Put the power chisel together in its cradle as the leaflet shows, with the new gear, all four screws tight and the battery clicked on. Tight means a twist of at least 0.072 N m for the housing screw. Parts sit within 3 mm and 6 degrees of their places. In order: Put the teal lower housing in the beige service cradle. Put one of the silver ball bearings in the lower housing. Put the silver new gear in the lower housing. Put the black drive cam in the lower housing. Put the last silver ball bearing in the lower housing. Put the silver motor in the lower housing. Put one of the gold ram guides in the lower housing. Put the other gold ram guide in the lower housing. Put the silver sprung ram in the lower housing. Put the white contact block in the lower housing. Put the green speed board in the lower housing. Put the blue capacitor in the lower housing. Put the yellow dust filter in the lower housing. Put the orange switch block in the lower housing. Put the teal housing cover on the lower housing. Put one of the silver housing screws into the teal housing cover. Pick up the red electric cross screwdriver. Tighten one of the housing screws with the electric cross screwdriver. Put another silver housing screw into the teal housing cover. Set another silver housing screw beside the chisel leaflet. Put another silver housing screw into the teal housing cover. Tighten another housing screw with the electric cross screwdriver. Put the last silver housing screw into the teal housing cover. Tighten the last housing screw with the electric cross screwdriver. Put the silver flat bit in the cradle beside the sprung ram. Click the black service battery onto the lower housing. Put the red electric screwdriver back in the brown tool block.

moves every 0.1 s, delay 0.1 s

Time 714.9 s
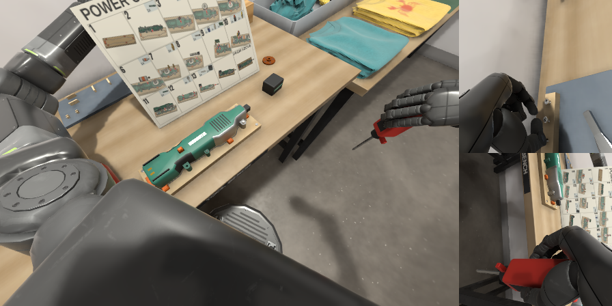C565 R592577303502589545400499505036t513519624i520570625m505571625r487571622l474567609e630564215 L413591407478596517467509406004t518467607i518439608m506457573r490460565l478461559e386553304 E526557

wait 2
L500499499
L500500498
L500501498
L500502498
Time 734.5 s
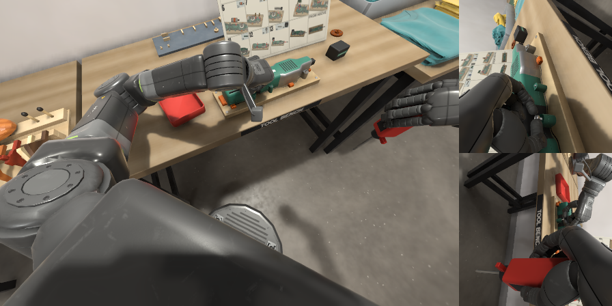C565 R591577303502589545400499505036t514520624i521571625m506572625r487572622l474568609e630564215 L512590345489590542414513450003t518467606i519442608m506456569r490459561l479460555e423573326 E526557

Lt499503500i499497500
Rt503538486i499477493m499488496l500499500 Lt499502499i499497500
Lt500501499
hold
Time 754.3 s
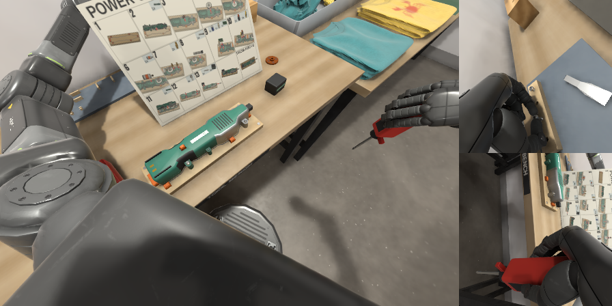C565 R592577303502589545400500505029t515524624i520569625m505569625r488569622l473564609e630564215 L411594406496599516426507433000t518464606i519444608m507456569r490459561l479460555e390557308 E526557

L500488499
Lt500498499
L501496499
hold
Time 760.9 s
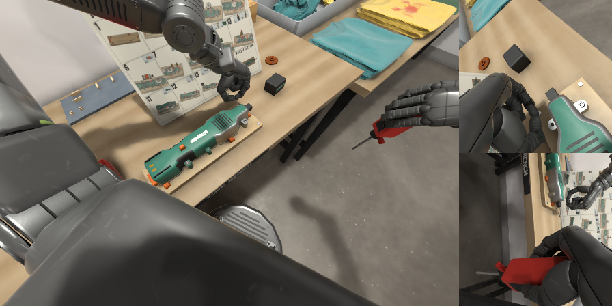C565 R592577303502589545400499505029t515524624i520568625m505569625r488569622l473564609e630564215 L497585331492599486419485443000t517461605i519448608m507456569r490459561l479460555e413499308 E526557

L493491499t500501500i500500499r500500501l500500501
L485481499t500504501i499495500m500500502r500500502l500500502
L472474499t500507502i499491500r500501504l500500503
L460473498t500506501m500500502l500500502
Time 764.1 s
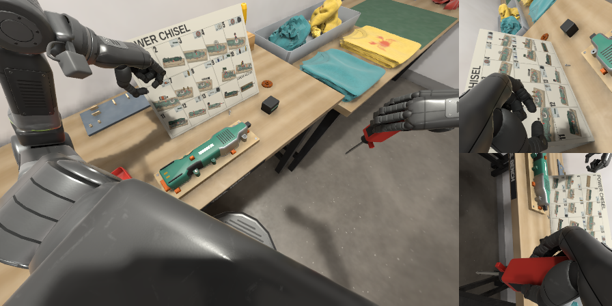C561 R595580310502589545400499505029t515524624i520568625m505569625r488569622l473564609e631566222 L445567332495599512428504431005t517468607i518439607m506456574r490459566l479461560e385580294 E526557

hold
R500498499 Le492492493
Le487486488
Le487485488
Le490487489
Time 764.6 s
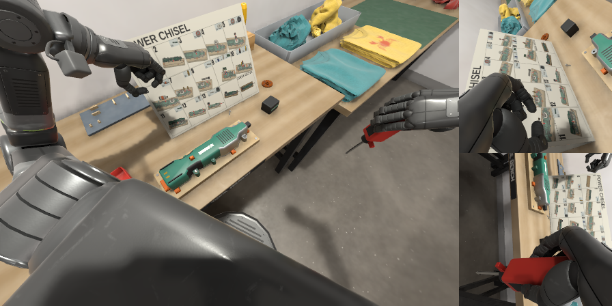C561 R595579310502589545400499505029t515524624i520568625m505569625r488569622l473564609e631566222 L445567332494599512428504431005t517468607i518439607m506456574r490459566l479461560e381575290 E526557

Le491488490
Le493489491
hold
hold
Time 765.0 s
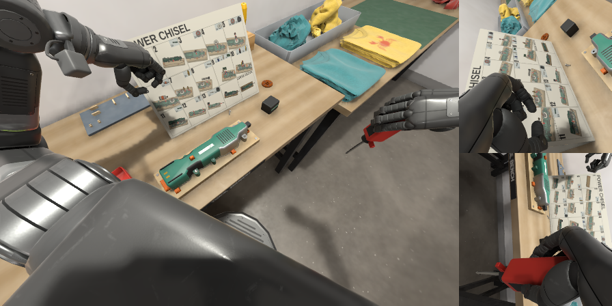C561 R595580310502589545400499505029t515524624i520568625m505569625r488569622l473564609e631566222 L445567333495599512428504431005t517468607i518439607m506456574r490459566l479461560e378571287 E526557

hold
hold
L498499500
L487498500501499500500
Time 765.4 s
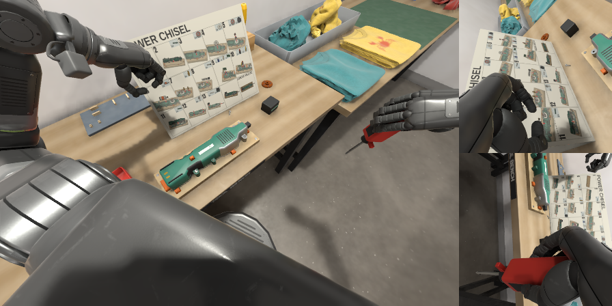C561 R595580310502589545400499505029t515524624i520568625m505569625r488569622l473564609e631566222 L445567333494599512428504431005t517468607i518439607m506456574r490459566l479461560e378572287 E526557

L474497501501498501500
L461497502502498501500
L453498503502497501500e503523484
L450499503502497501500
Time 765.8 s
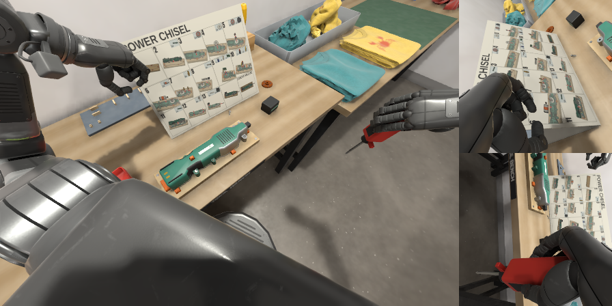C561 R595580310502589546400499505029t515524624i520568625m505569625r488569622l473564609e631566222 L431567333494599514430506429005t517468607i518439607m506456574r490459566l479461560e380581282 E526557

L451499504502497501500
L452505510502497501500
L454512517
L459519525
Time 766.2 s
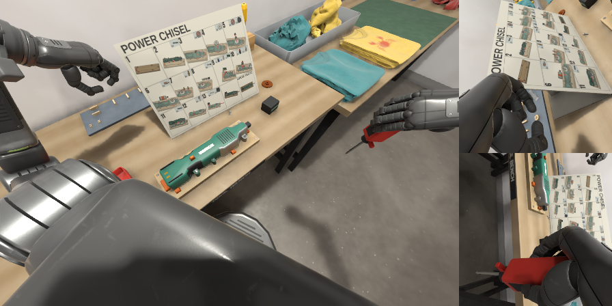C561 R595580310502589546400499505029t515524624i520568625m505569625r488569622l473564609e631566222 L411569337493598517433508426005t517468607i518439607m506456574r490459566l479461560e382588278 E526557

L463523531
L467523533
L470522534501499501500
L476522536e497494502
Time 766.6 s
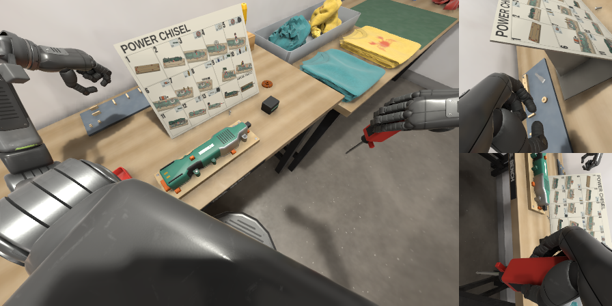C561 R595580310502589546400499505029t515524624i520568625m505569625r488569622l473564609e631566222 L396579350493598516433507426005t517468607i518439607m506456574r490459566l479461560e383589277 E526557

L483523539
L491523543
L498522548
L501520549
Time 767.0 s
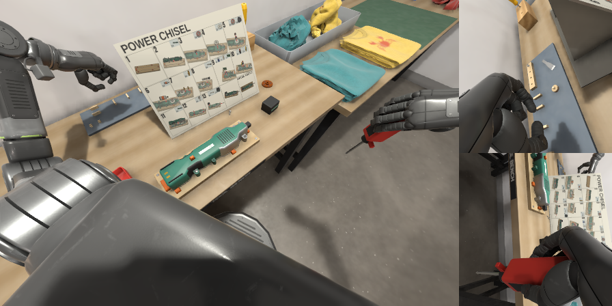C561 R595579310502589546400499505029t515524624i520568625m505569625r488569622l473564609e631566222 L391589368493598516433507426005t517468607i518439607m506456574r490459566l479461560e382585281 E526557

L504519548
L510517546
L518515542
L525511539
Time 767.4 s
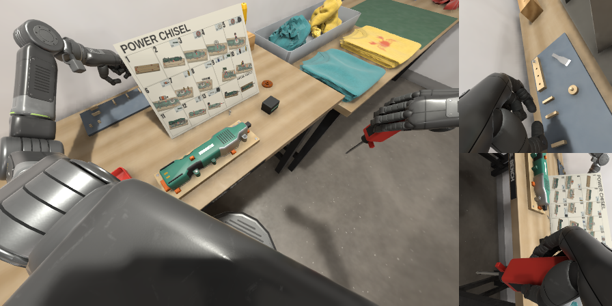C561 R595579310502589545400500505029t515524624i520568625m505569625r488569622l473564609e631566222 L394597386492598516433506426005t517468607i518439607m506456574r490459566l479461560e382576291 E526557

L530509537
L531507535
L531507534
L524505526
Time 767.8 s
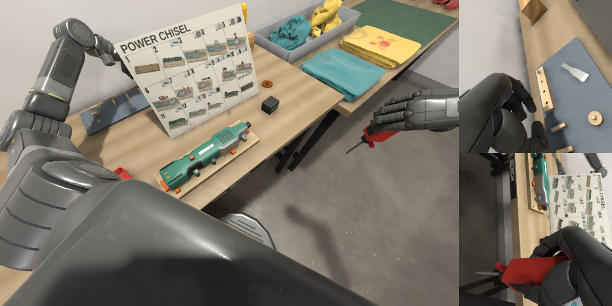C561 R595580310502589545400500505029t515524624i520568625m505569625r488569622l473564609e631566222 L406601401492598516433507426005t517468607i518439607m506456574r490459566l479461560e388572303 E526557

L513501513
hold
hold
hold
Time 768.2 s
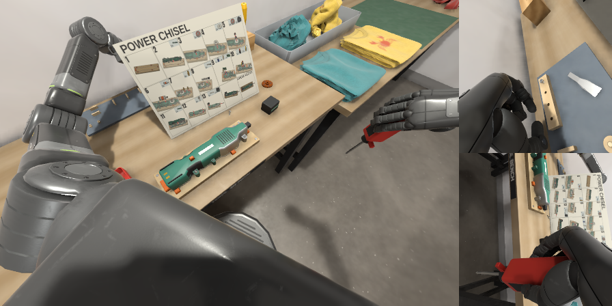C561 R595579310502589545400499505029t515524624i520568625m505569625r488569622l473564609e631566222 L409602405492598517433507426005t517468607i518439607m506456574r490459566l479461560e391573306 E526557

hold
Rt502536486r500495499
L503498499
R500498498500500500500
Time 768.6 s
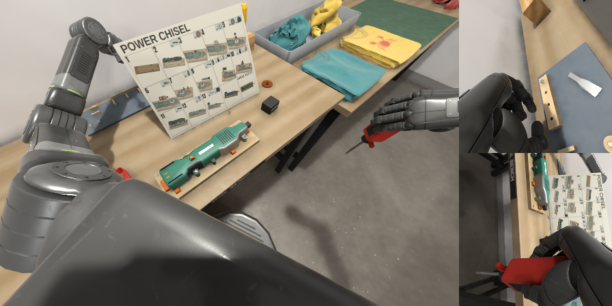C561 R595580310502589545400499505029t515524624i520568625m505569625r488569622l473564609e631566222 L410601405492598517433507426005t517468607i518439607m506456574r490459566l479461560e391573306 E526557

hold
L500498498
hold
L501499500
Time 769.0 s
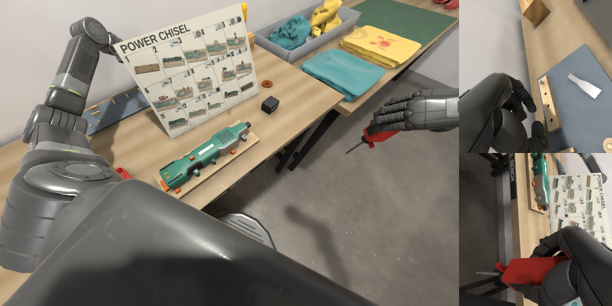C561 R595580310502589545400499505029t515524624i520568625m505569625r488569622l473564609e631566222 L410601404492598517433507426005t517468607i518439607m506456574r490459566l479461560e391573306 E526557

L508501506
L515504513
L523506521
L527507526
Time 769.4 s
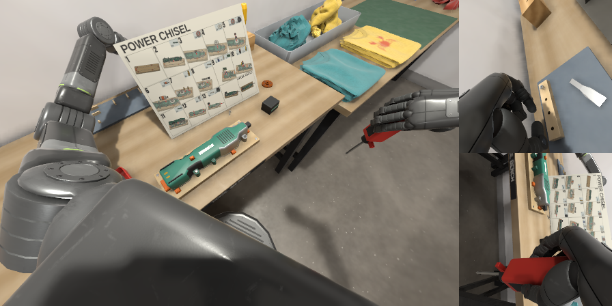C561 R595580310502589545400500505029t515524624i520568625m505569625r488569622l473564609e631566222 L416604411492598516433507426005t517468607i518439607m506456574r490459566l479461560e397575312 E526557

L529510527
L527513524
L520512517
L512509509
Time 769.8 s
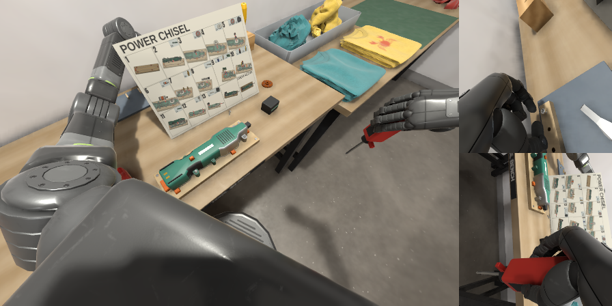C561 R595580310502589545400499505029t515524624i520568625m505569625r488569622l473563609e630566221 L425609420492598516433507426005t517468607i518439607m506456574r490459566l479461560e409576320 E526557

L504504503
hold
hold
hold
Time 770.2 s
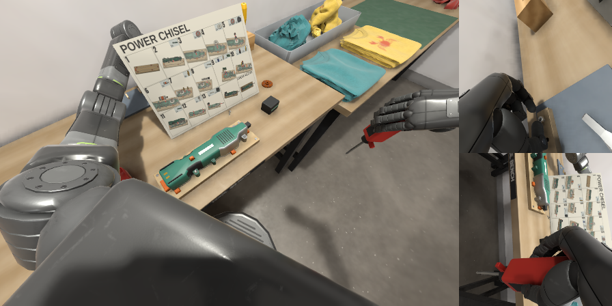C561 R595580310502589545400499505029t515524624i520568625m505569625r488569622l473563609e631566221 L426610421492598517433507426005t517468607i518439607m506456574r490459566l479461560e411576321 E526557

L501501499
L501504498
L501505498
R500498499 L500504498
L500503498
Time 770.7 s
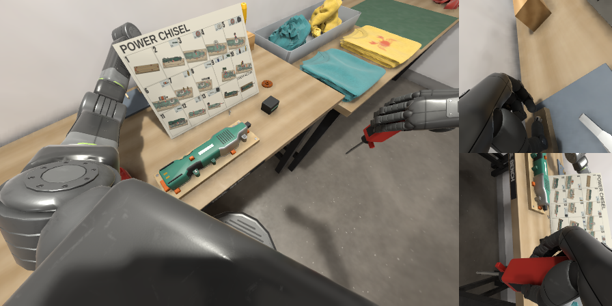C561 R595580310502589545400499505029t515524624i520568625m505569625r488569622l473563609e631566221 L427613421492598517433507426005t517468607i518439607m506456574r490459566l479461560e411578321 E526557

L500502498
L500501499
hold
hold
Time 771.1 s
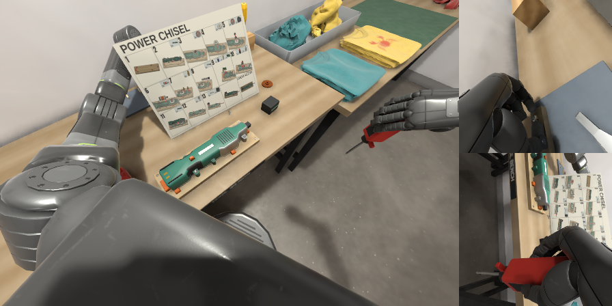C561 R595580310502589545400499505029t515524624i520568625m505569625r488569622l473563609e631566222 L426614421492598517433507426005t517468606i518439607m506456574r490459566l479461560e411578321 E526557

L500499499
hold
hold
L499500499
hold
hold
Lt500501500
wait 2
L499499499t500501501
L498499500
hold
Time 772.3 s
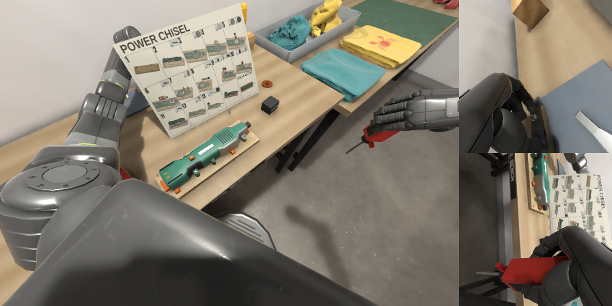C561 R595580310502589545400499505029t515524624i520568625m505569625r488569622l473563609e630566222 L426614421492598517433507426005t518468606i518439607m506456574r490459566l479461560e411578321 E526557

hold
Lt500501501
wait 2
L501500499
Lt499498501i500502500
Lt500496501i501504501
Li500505500
Lt500497500i500505500
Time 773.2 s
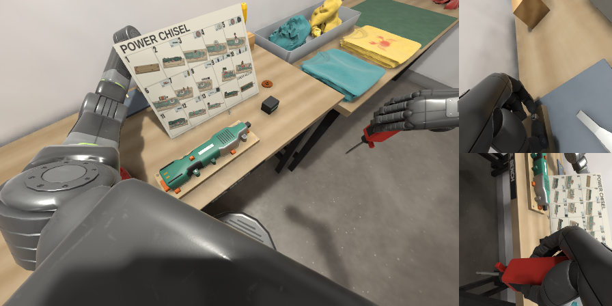C561 R595580310502589545400499505029t515524624i520568625m505569625r488569622l473563609e631566222 L426614421492598517433507426001t517465606i519442608m506456574r490459566l479461560e411578321 E526557

Lt500498500i500505500
Lt500501499i500501499m500500499r500500499
Li500501499m500500497r500500497l500500498
Lt501498499i501503499
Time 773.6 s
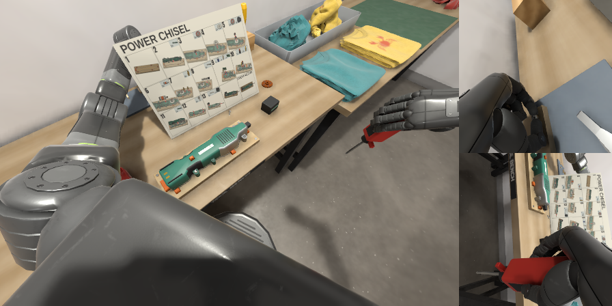C561 R595580310502589545400499505029t515524624i520568625m505569625r488569622l473563609e630566222 L426614421492598517433507426000t517465606i519444607m507456573r490459565l479461559e411578321 E526557

Lm500500497r500500497l501500497
Li500502500m500500497r500500497
hold
Lm500500498l500499499
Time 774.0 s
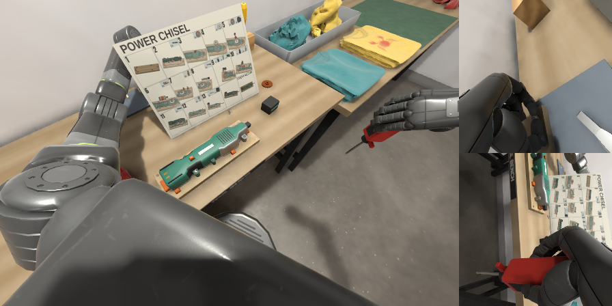C561 R595580310502589545400499505029t515524624i520568625m505569625r488569622l473563609e630566222 L426614421492598517433507426000t518465606i519445608m507456569r490459561l479461556e411578321 E526557

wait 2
Lt500499500i500501500
Lt500501500i500501500m500500501l500501500
Rr500494498 Li500499500
Lt500502500i500498500
